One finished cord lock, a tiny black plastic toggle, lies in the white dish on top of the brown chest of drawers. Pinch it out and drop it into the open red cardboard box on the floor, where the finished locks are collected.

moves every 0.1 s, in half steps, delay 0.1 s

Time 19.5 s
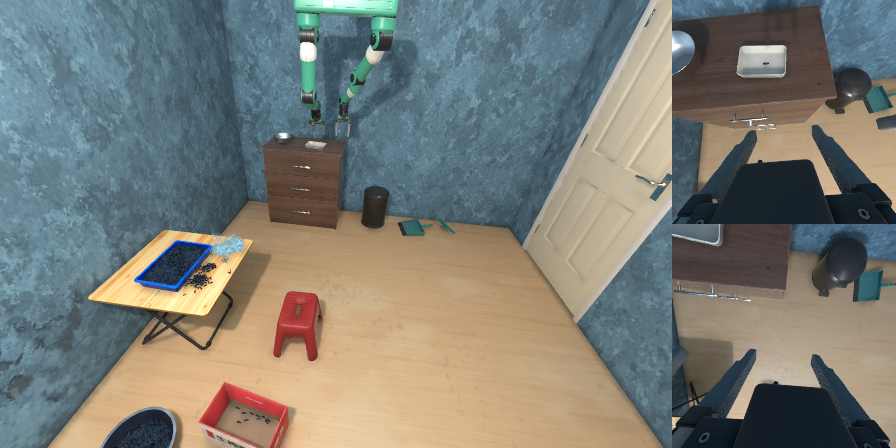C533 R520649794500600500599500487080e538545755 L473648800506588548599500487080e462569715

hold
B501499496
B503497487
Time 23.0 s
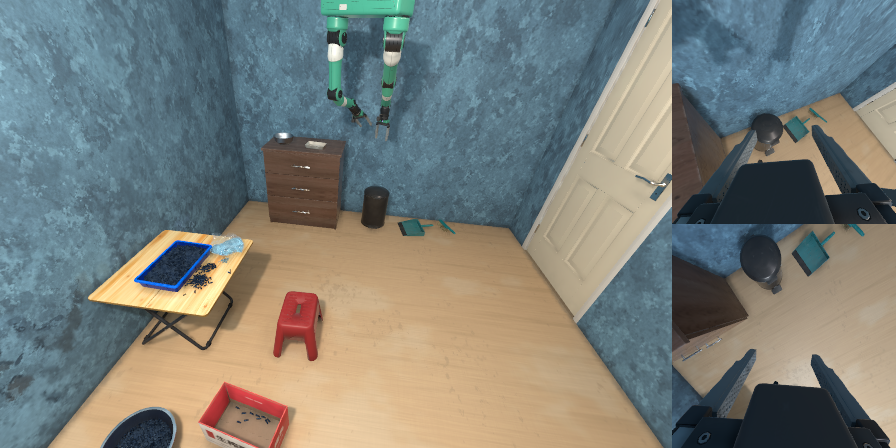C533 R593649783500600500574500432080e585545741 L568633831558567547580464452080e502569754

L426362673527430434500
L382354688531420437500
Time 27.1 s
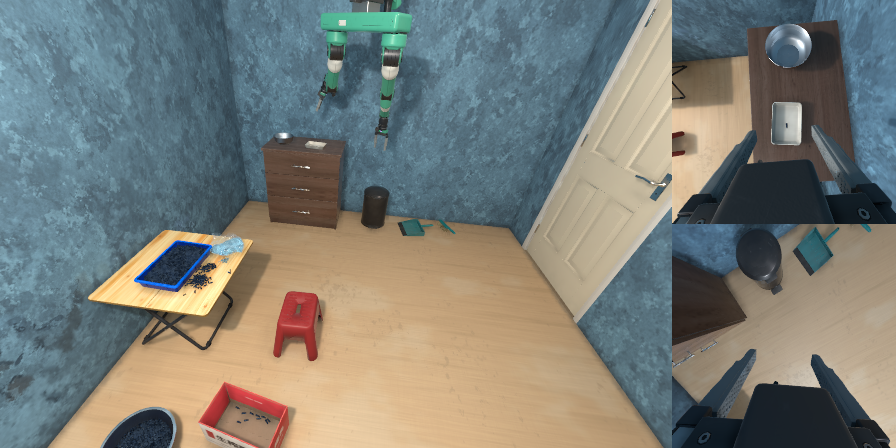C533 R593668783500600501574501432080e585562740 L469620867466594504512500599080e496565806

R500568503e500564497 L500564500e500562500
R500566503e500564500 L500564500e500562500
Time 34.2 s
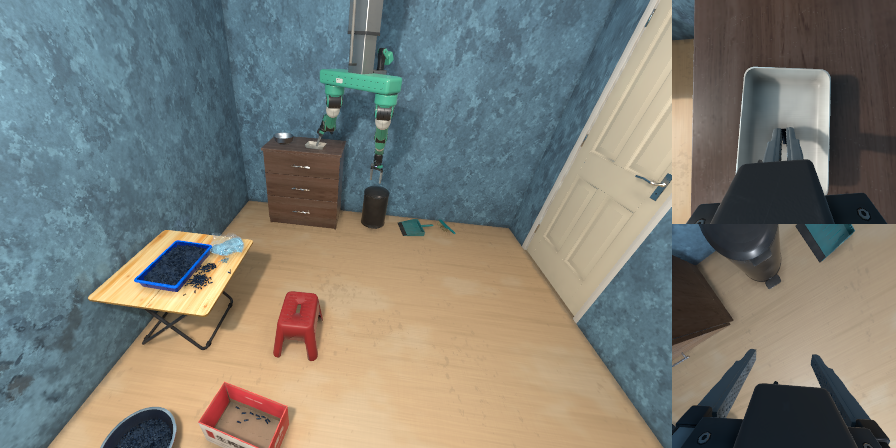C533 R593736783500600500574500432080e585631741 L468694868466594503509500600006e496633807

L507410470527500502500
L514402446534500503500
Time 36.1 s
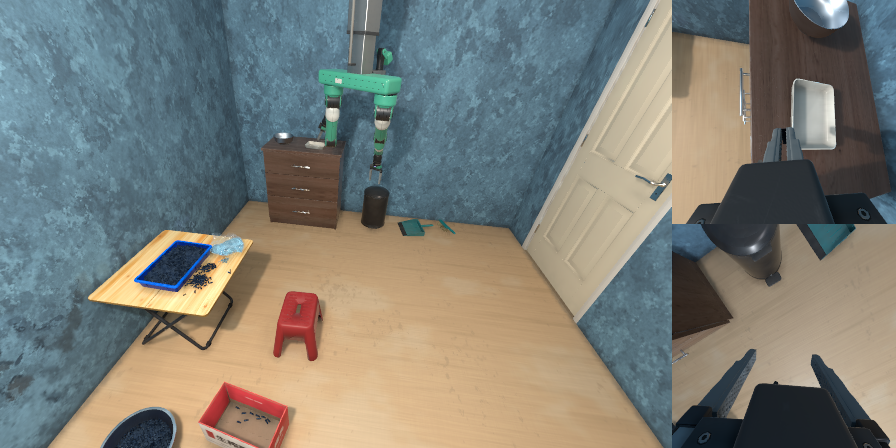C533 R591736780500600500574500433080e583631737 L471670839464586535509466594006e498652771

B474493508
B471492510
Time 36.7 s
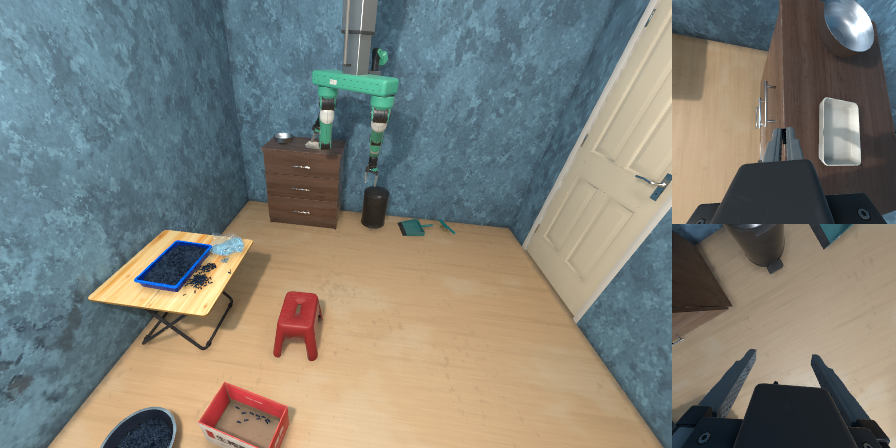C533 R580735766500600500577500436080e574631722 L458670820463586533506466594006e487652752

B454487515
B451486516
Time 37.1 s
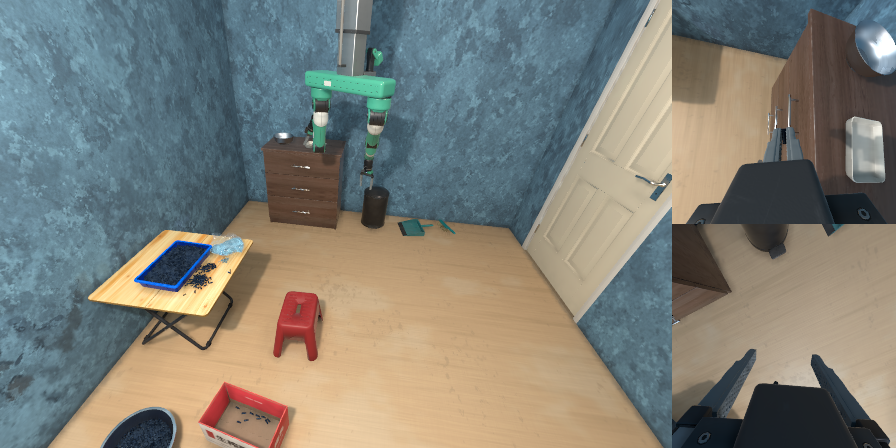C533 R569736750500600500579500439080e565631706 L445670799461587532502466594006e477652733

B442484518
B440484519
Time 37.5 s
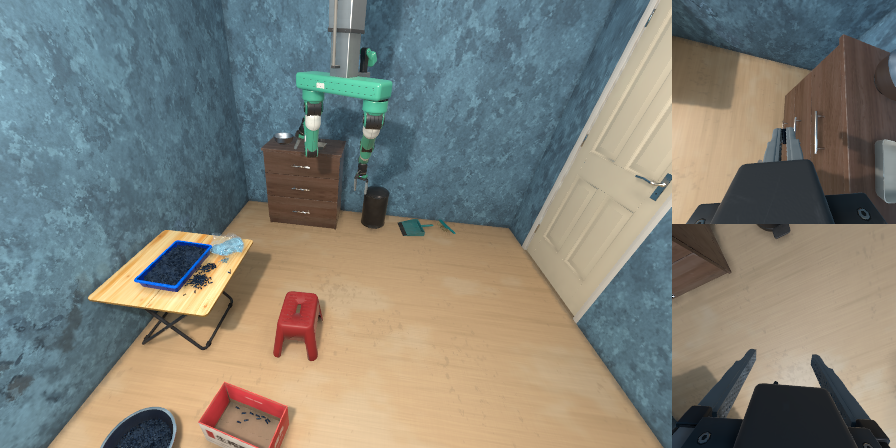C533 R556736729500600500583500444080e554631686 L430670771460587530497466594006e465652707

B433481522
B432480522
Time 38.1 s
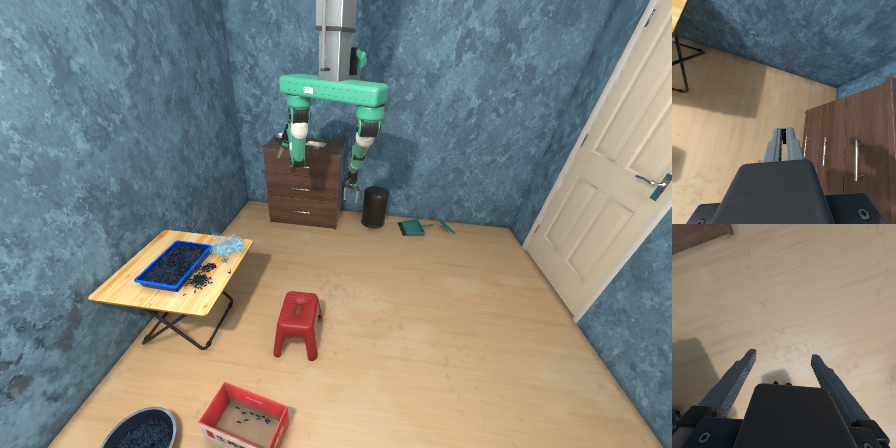C533 R536736691500600500588500452080e539631647 L406670721457587526488466593006e448652660

B425479524
B425478524
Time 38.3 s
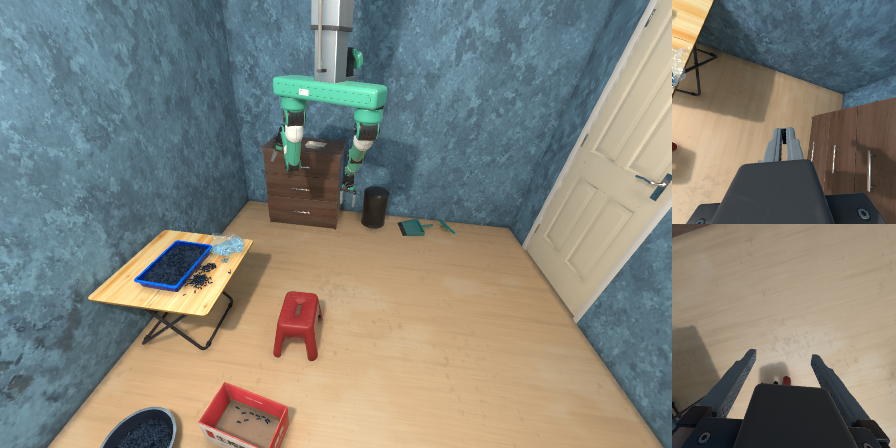C533 R530736676500600500589500455080e534631633 L399670702456586524485466593006e443652643

B424478524
B424478525
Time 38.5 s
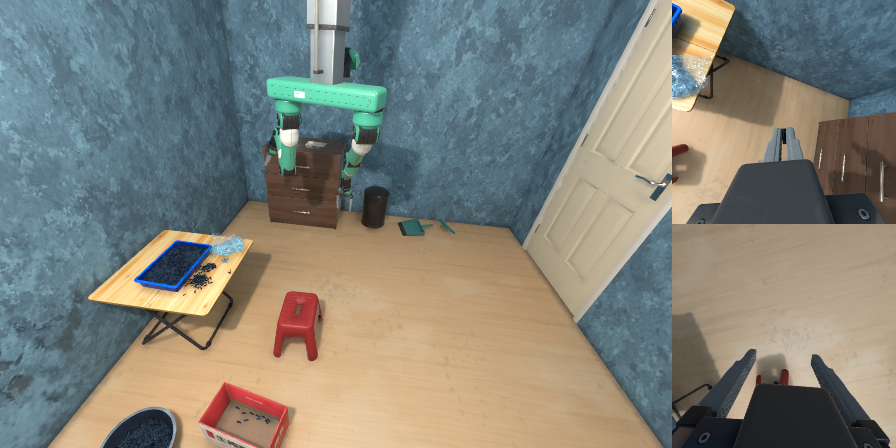C533 R524736661500600500591500458080e529631618 L392670682455587523481466592006e438652625

B423479525
B424479524
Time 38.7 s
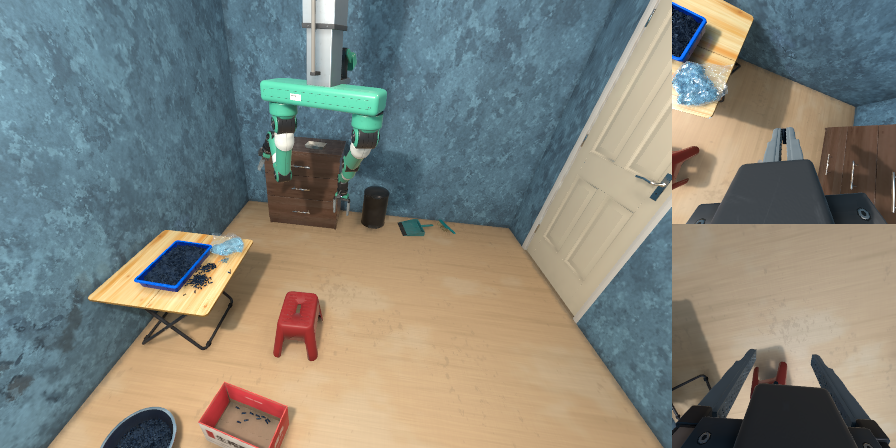C533 R519736646500600500592500461080e526631603 L386670662454587521478466592006e434652607

B424479524
B425478524
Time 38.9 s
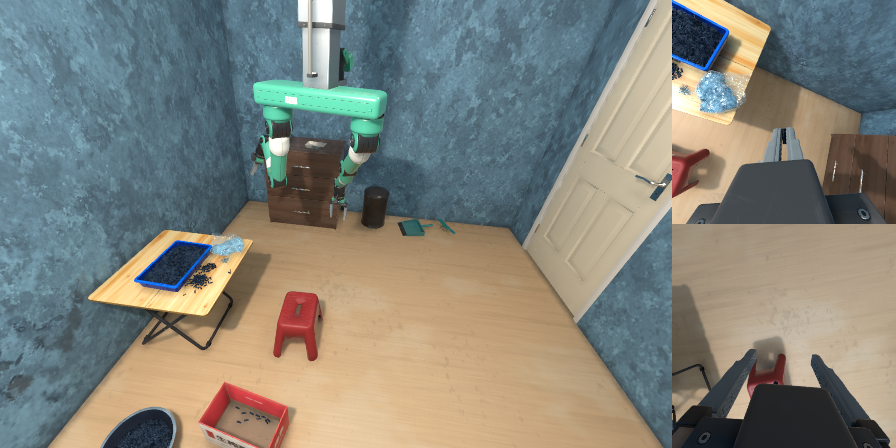C533 R513736631500600500593500465080e522631588 L380670642454586519475466591006e430652588

B425479524
B426479524
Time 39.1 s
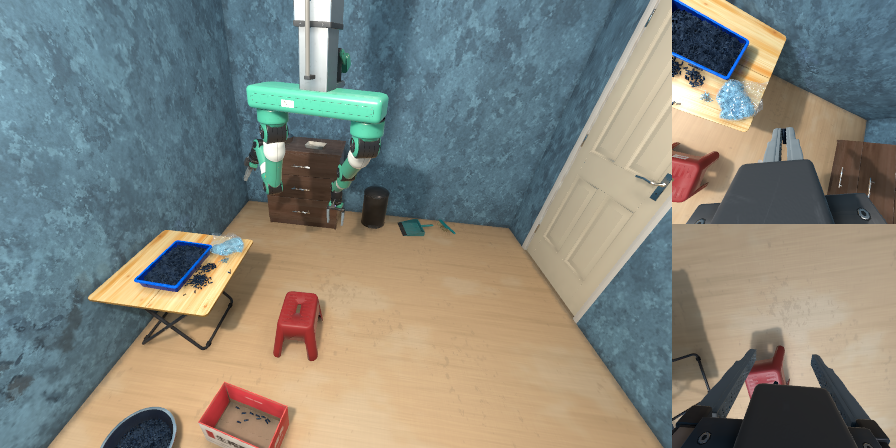C533 R509736615500600500595500468080e519631573 L376670622453587518472466590006e428652570

B427479523
B428480523
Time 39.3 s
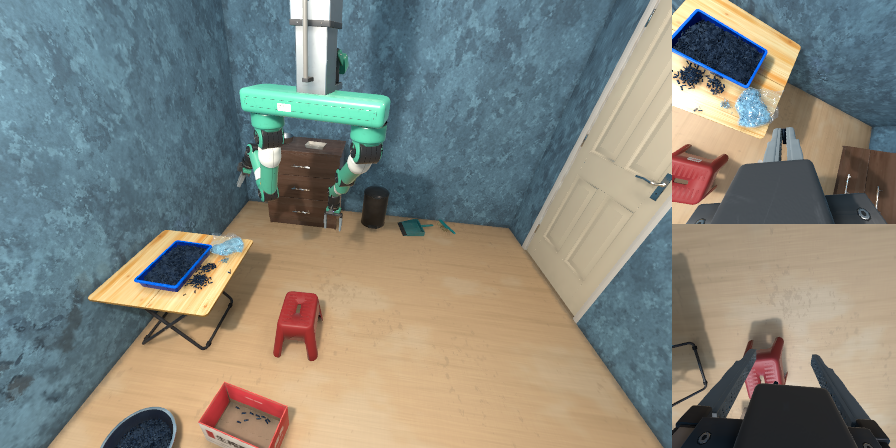C533 R505736600500600500596500471080e517631558 L372670602452587516468466589006e425652552

B429480523
B431481522
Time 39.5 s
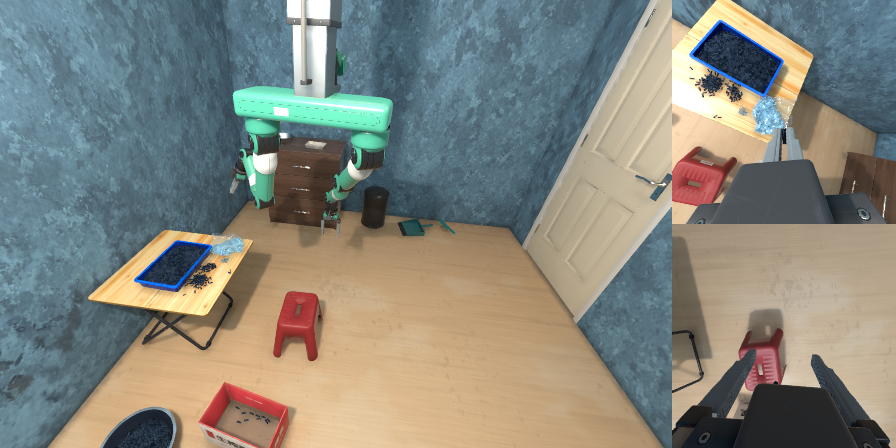C533 R503736585500600500597500474080e515631543 L369670582452587514466466588006e424652534

B433481521
B435482521
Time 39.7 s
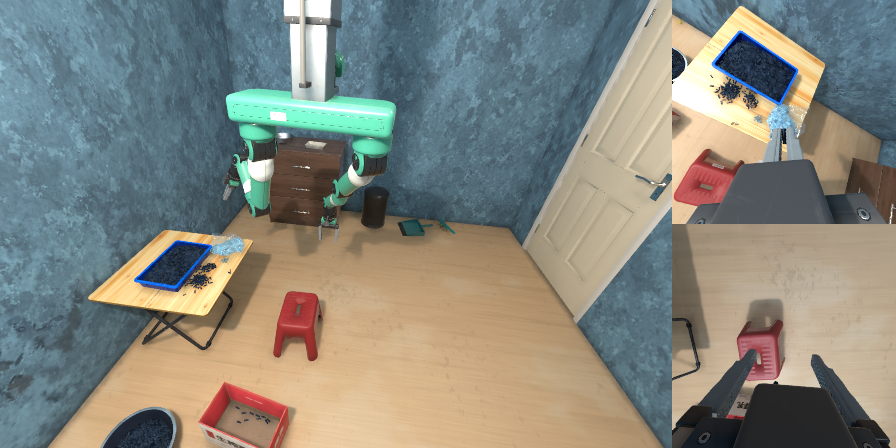C533 R500736570500600500597500478080e514631529 L367670563451586513463466586006e423652517

B437482520
B440483519
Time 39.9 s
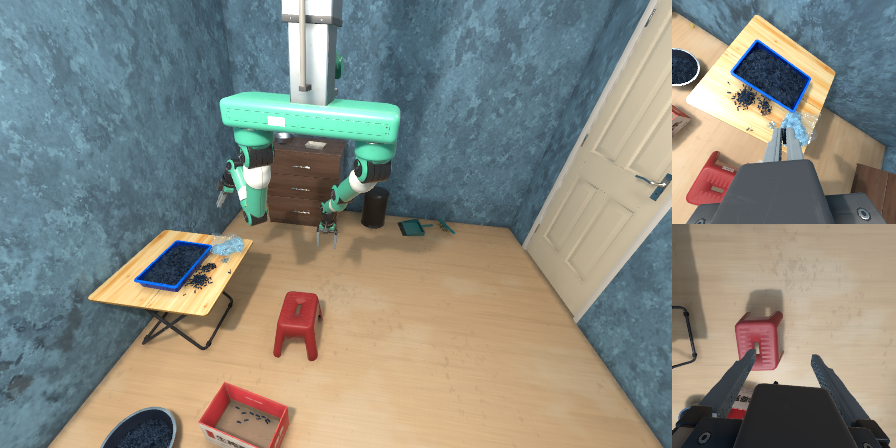C533 R498736556500600500598500481080e513631516 L365670546451587511460466585006e423652501

B442484519
B444485518
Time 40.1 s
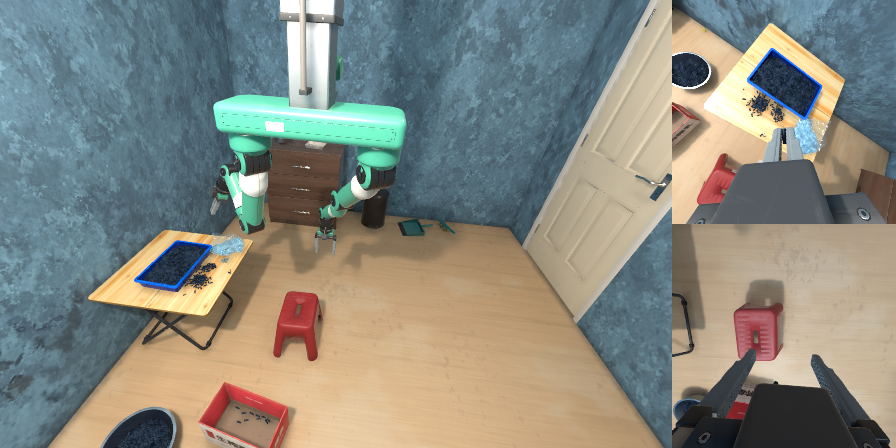C533 R497736543500600500599500483080e513631503 L364670529451587510458466584006e423652486

B447486517
B450486516
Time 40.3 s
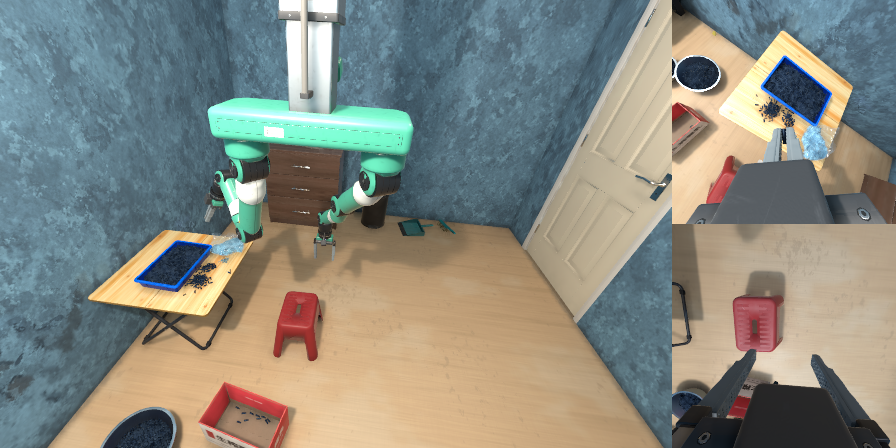C533 R496736532500600500599500486080e513631492 L363670514451586509455466583006e424652472

B453487515
B456488514
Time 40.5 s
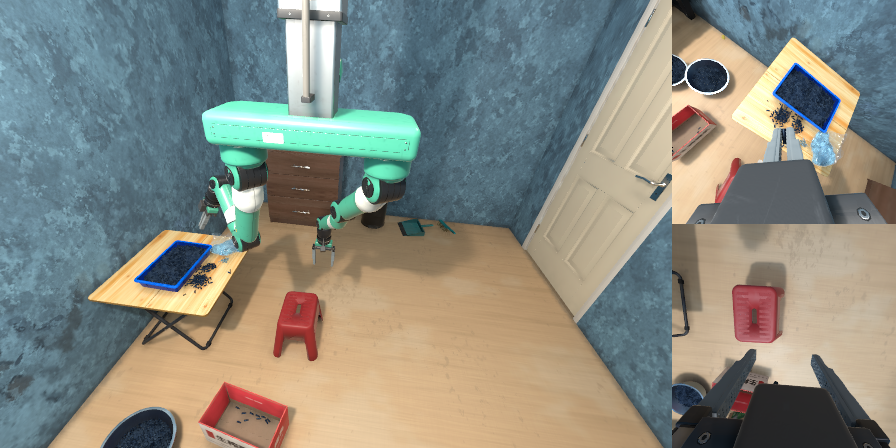C533 R495736521500600500599500488080e513631482 L363670500450586507453466582006e424652459

B460489513
B463490512
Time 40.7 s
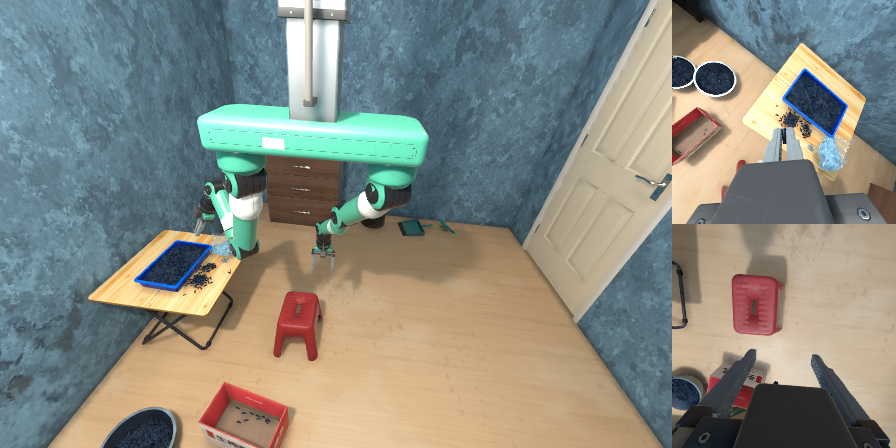C533 R495736511500600500600500490080e514631473 L363670487450587506452466581006e425652449

B466491511
B470492509
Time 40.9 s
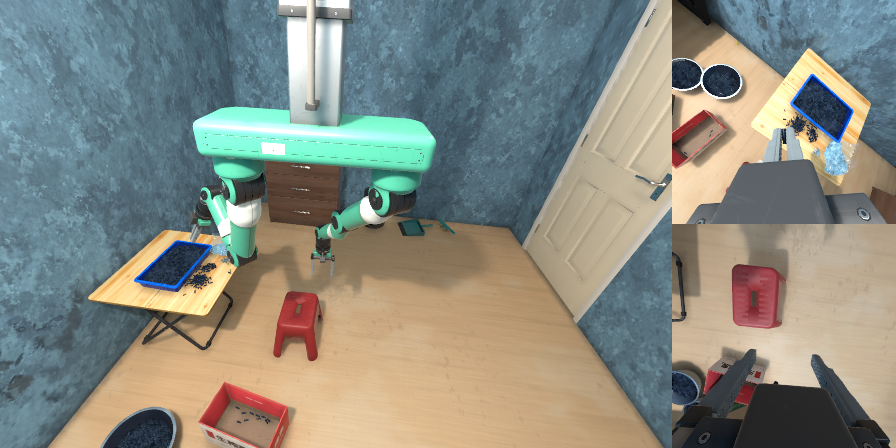C533 R494736503500600500600500492080e515631465 L364670477450586506450466580006e426652439

B474493508
B477494507
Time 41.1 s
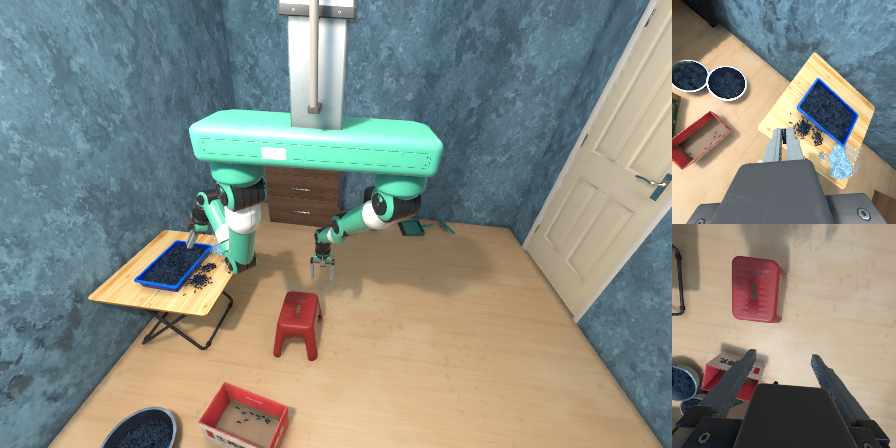C533 R494736496500600500600500494080e515631459 L364670468450586505449466579006e427652432

B480495506
B484496505
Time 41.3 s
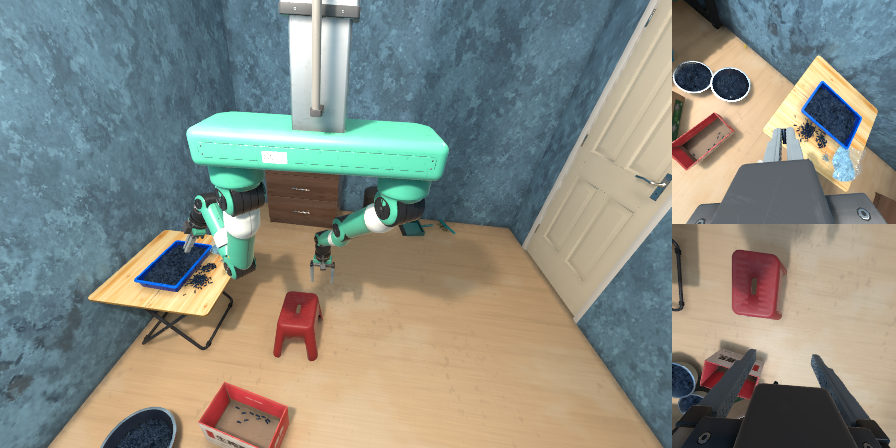C533 R495736492500600500600500495080e516631454 L365670462450586504448466579006e428652426

B489497504
B493498503
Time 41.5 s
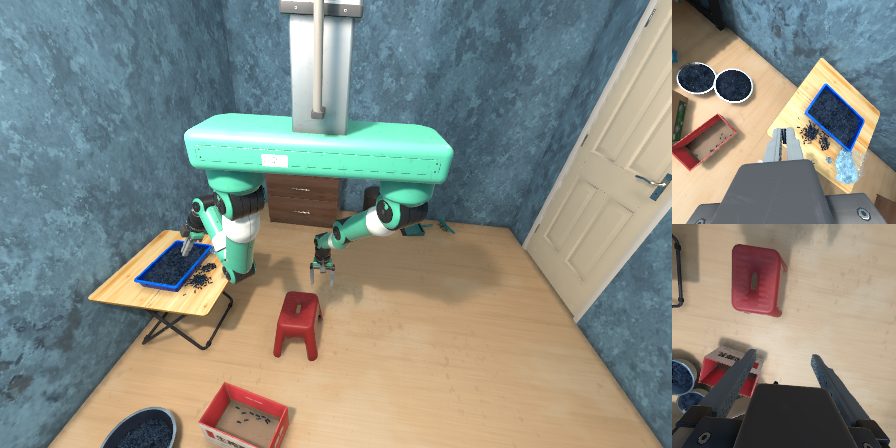C533 R495736488500600500600500495080e516631450 L365670457450586504448466578006e429652422

hold
hold
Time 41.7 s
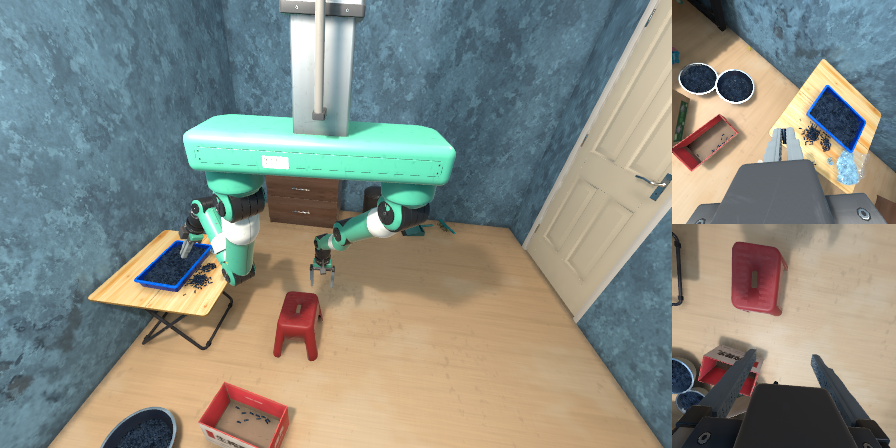C533 R495736486500600500600500496080e516631449 L365670455450586504447466578006e429652420

hold
hold
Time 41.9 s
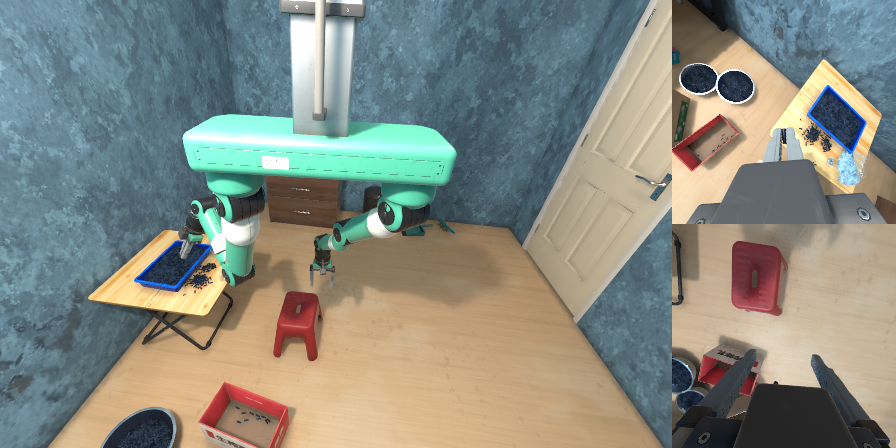C533 R495736486500600500600500496080e516631449 L365670455450586504447466578006e429652420

hold
hold
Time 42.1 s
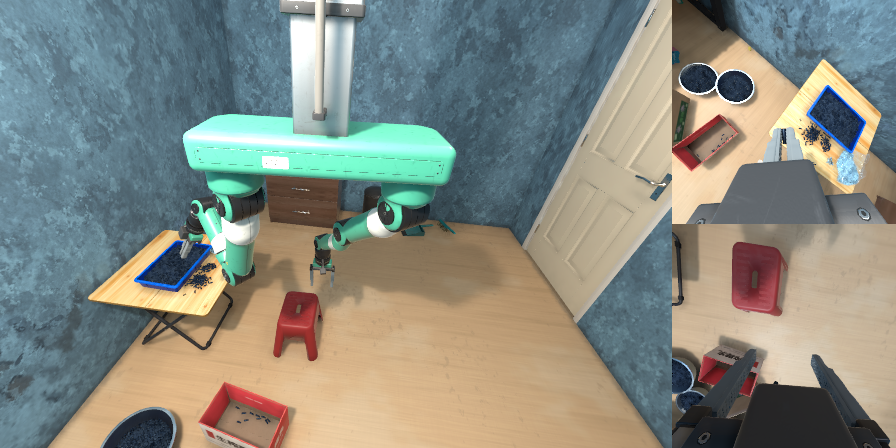C533 R495736487500600500600500496080e516631449 L365670455450586504447466578006e429652420

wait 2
R500506500e500506500 L500506500e500506500
R500516500e500516500 L500516500e500516500
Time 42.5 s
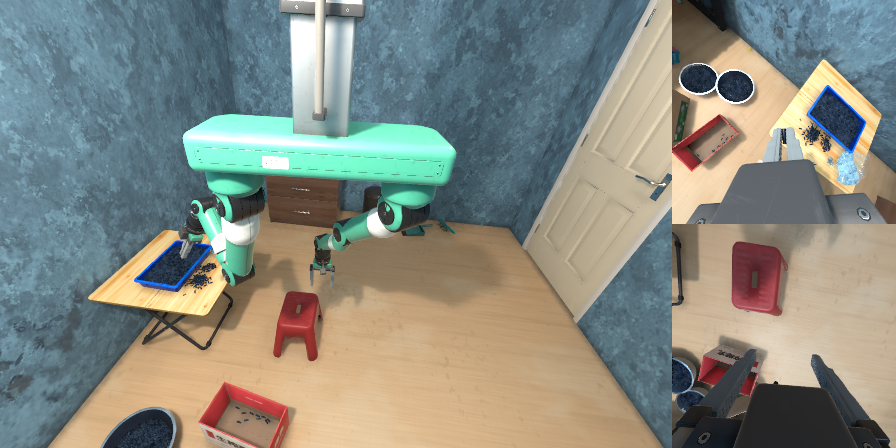C533 R495736486500600500600500496080e516631449 L365670455450586504447466578006e429652420

R500528500e500528500 L500528500e500528500
R500540500e500540500 L500540500e500540500
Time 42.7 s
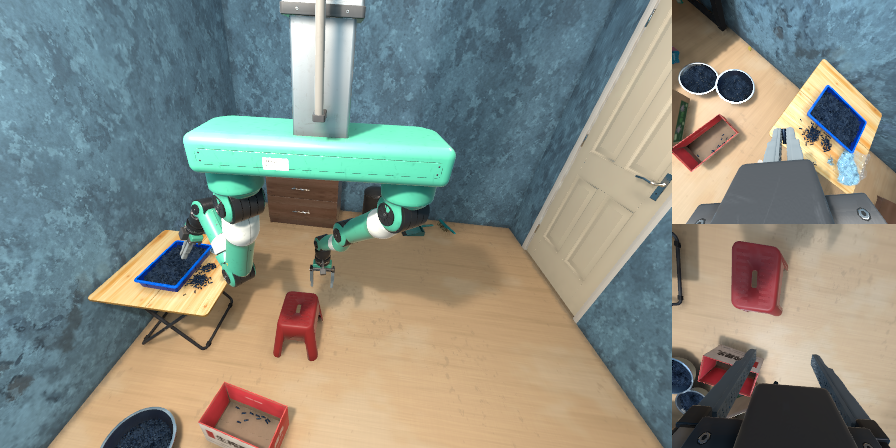C533 R495737486500600500600500496080e516632449 L365672455450586504447466578006e429653420

R500552500e501550498 L500552500e501550498
R500564500e503560497 L500564500e503558497
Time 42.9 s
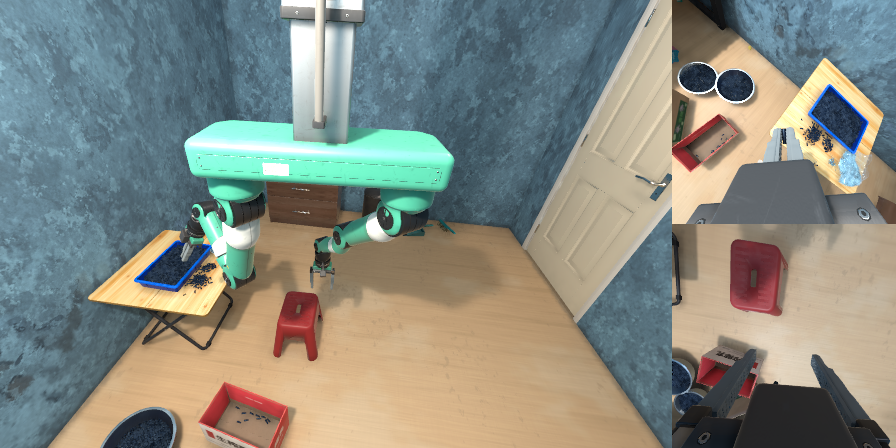C533 R495740486500600500600500496080e516635449 L365675455450586504447466578006e429656420

R500572500e503566497 L500570500e504562495
R499572502e503566497 L500570500e504564495
